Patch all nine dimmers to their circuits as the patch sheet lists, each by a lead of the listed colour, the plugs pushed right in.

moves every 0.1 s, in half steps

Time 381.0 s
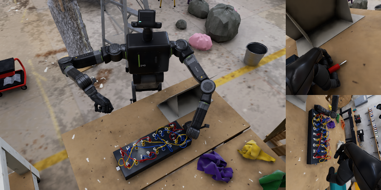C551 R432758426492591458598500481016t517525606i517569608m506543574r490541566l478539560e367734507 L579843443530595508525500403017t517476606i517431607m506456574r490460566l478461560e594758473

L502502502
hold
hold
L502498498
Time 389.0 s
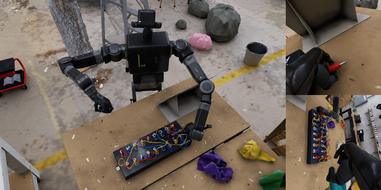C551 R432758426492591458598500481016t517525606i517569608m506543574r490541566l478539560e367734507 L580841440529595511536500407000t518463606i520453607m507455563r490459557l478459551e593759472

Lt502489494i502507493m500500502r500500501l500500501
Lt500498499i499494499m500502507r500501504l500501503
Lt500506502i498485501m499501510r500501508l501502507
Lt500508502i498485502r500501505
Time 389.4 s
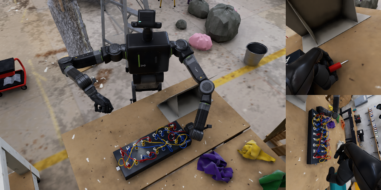C551 R432758426492591458598500481016t517525606i517569608m506543574r490541566l478539560e367734507 L580841440529595511536500407000t518465606i519443607m506456571r490460562l479460556e593759472

Lt500507501m500500505r500500503l500501504
Lm500500502r500500502l500500503
Lt500502500r500500502l500500503
Lt500501500r500500502
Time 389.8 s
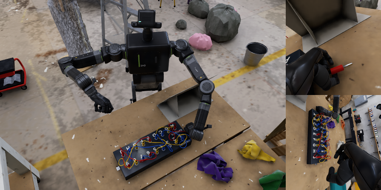C551 R432758426492591458598500481016t517525606i517569608m506543574r490541566l478539560e367734507 L580841440529595511536500407009t517470607i518436608m506456574r490460565l479461560e593759472

hold
hold
L502498504498498502500i500499500
L504496504495498513500t499506500i499494500l501501501
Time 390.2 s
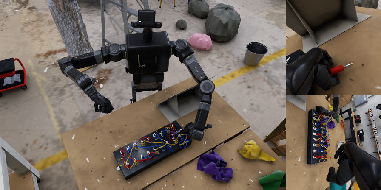C551 R432758426492591458598500481016t517525606i517569608m506543574r490541566l478539560e367734507 L580841440527596511537500407010t517471607i518436608m506456574r490460566l479461561e593759472

L504494504490500523500t499509499i499491500l501501500
L504494504487500532500t499510499
L504494504487500532500
L504496502492500521500t500501500l500500499
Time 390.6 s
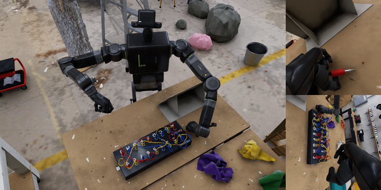C551 R432758426492591458598500481016t517525606i517569608m506543574r490541566l478539560e367734507 L580840440508600503536500407024t516481606i517427608m506456574r490460566l479462561e602758477

Lt500498500e506494501
Ll500499499
hold
hold
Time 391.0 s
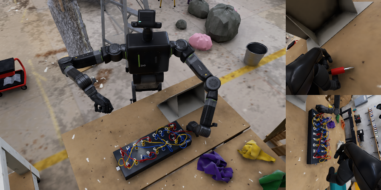C551 R432758426492591458598500481016t517525606i517569608m506543574r490541566l478539560e367734507 L580840440506600503536500407022t516479606i517427608m506456574r490460566l479461560e602757478

hold
hold
hold
hold
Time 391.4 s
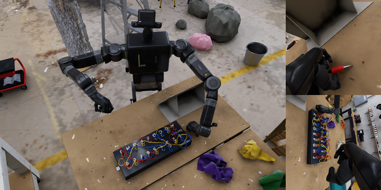C551 R432758426492591458598500481016t517525606i517569608m506543574r490541566l478539560e367734507 L580840440506600503536500407022t516479606i517427608m506456574r490460566l479461559e603757478

L506498495500506500500
L509498489500514500500
L510498485500518500500
L510498485500516500500
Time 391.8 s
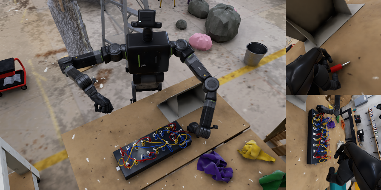C551 R432758426492591458598500481016t517525606i517569608m506543574r490541566l478539560e367734507 L582840437507600502528500404022t516479606i517427608m506456574r490460566l479461559e600757476

L507498491500510500500
hold
hold
L500498502
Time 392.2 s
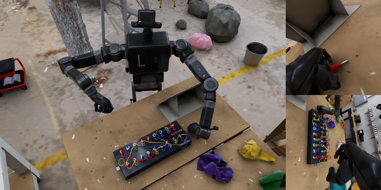C551 R432758426492591458598500481016t517525606i517569608m506543574r490541566l478539560e367734507 L582840436507600502525501403022t516479606i517427608m506456574r490460566l479461559e598757475

hold
L500496500500496500500t501495501i501506500
L502494500500490500500
L502494500498488500500
L502496502498492500500t500498500
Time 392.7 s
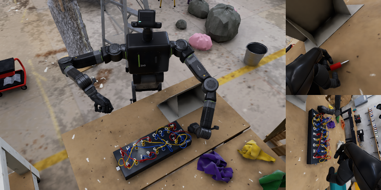C551 R432758426492591458598500481016t517525606i517569608m506543574r490541566l478539560e367734507 L582839436507600502530500405015t517475607i518433608m506456574r490460566l479461559e599757475

Lt500502499i500501499
Lt500500499i500503499m500500499r500500499l500500499
Li499500500m500500501r500499500l500501500
Lt500498500i500502500m500500501
Lr500500501l500500501
Lt500496500i500505500
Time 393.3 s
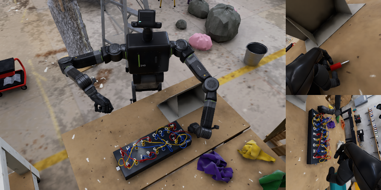C551 R432758426492591458598500481016t517525606i517569608m506543574r490541566l478539560e367734507 L582839436507600502531500405012t517473606i518435608m506456574r490460566l479461560e599757475

Lt500495500i500505500
Li500505500
Li501505500
Lt500498500i500505500
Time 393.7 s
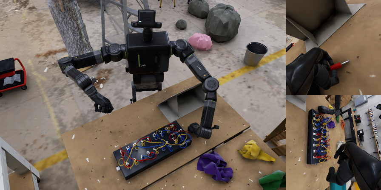C551 R432758426492591458598500481016t517525606i517569608m506543574r490541566l478539560e367734507 L582839436507600502531500405005t517469606i518440608m506456574r490460567l479461560e599757475

Lt501497498i501504497m500500499r500500499l500500499
Lt502490495i502510494m500500497r500500497l501500497
Lt502484491i503515490
Lm500500497r500500497l501500497
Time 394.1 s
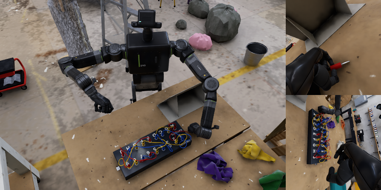C551 R432758426492591458598500481016t517525606i517569608m506543574r490541566l478539560e367734507 L582839436507600502531500405002t518467605i519442607m506456572r490460564l479461558e599757475

Lt501484492i503517490m500500497r500500497l501500497
Lm500500497r500500497
Lt502484492m500500497r500500497l500500498
Lm500500497r500500497l500500498
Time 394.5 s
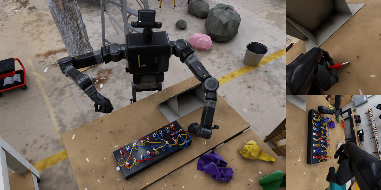C551 R432758426492591458598500481016t517525606i517569608m506543574r490541566l478539560e367734507 L582839436507600502531500405002t517466606i519442608m506456568r490460561l479461555e599757475

hold
L500484502m500500497r500499498l500499498
L500456500
L500436498498494502500
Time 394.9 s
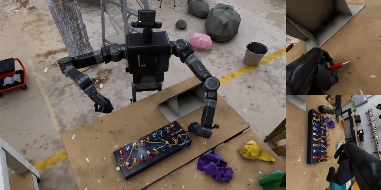C551 R432758426492591458598500481016t517525606i517569608m506543574r490541566l478539560e367734507 L582836436507600502531500405002t517466606i519442608m506456565r490460558l479460552e601755476

L498432498493486509500m500499498r499499498l500499499
L498440498488476515500e552468531
L499448494486470518500e550472535
L497454490484468520500r500498499l500499499e546480537
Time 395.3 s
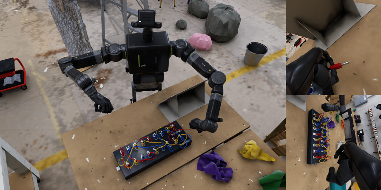C551 R432758426492591458598500481016t517525606i517569608m506543574r490541566l478539560e367734507 L581824435499600495545496411002t517466606i519442608m506455563r490459556l478459551e610749481

L495458488484468520500e542486538
L495458486484468520500
L494460485484468520500
L494460483482468520500
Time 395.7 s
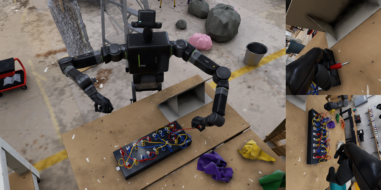C551 R432758426492591458598500481016t517525606i517569608m506543574r490541566l478539560e367734507 L580815431488598482564494424002t517466606i519442608m506455563r490457556l478458550e618746489

L492460481482468520500
L492460479482468520500
L492462479484468520500
L494464479482466520500
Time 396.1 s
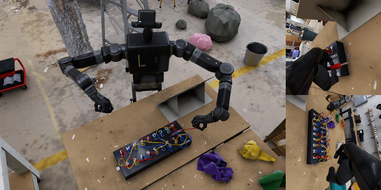C551 R432758426492591458598500481016t517525606i517569608m506543574r490541566l478539560e367734507 L578808426481593467581495441002t517466606i519442608m506455563r490457556l478458550e624746496

L492464479482468520500
L492464477490466517500e517490526
L489462475505464510500
L489462473518464502500
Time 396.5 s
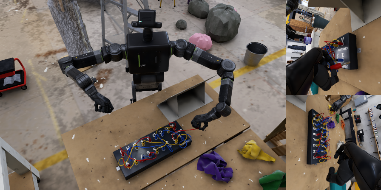C551 R432758426492590458598500481016t517525606i517569608m506543574r490541566l478539560e367734507 L576800420481588457593502462002t517466606i519442608m506455563r490457556l478458550e627744501

L487466473522466500500
L487466473522466500500
L487466473520466500500
L485466473520466500500
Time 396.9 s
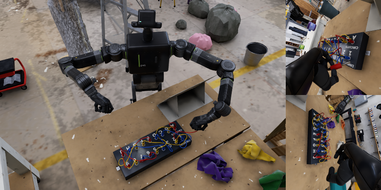C551 R432758426492591458598500481016t517525606i517569608m506543574r490541566l478539560e367734507 L574794415490594468599506486002t517466606i519442608m506455563r490457556l478458550e625741496

L483468476522464500500
L479468476522464500500
L479470476522466498500
L475472476522466498500e479472470
